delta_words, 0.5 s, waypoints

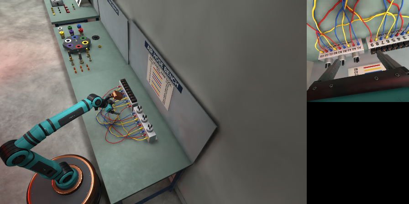R -195 1240 932, 60 74 30, -45 0 89, 110. Base. Camera 1450, 7 77 63, 100 -9 0

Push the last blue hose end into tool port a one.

done
